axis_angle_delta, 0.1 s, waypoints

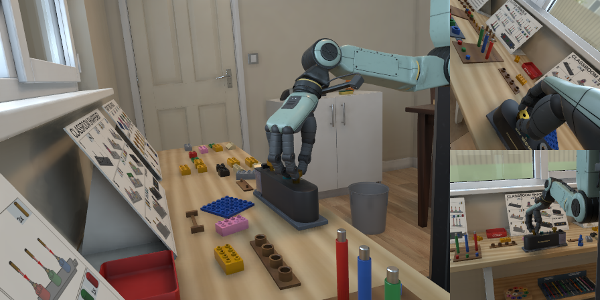R 504 -50 111, 0 0 -100, 98 19 0, 16, tips 19 39 148, 31 74 150, 7 74 149, -13 51 67. Base. Camera 955 542 325, -42 -88 -21, -89 45 -9

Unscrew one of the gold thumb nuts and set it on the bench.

position: 0.0 0.0 0.2; rotation: 0.00 0.02 1.00 5.0; gripper: 0.1; thumb: 0.2 3.4 -1.4; index: -0.3 -1.8 -0.7; middle: 0.0 -1.5 -0.7; ring: 0.0 -0.1 0.0
base: 0.0 0.0 0.0
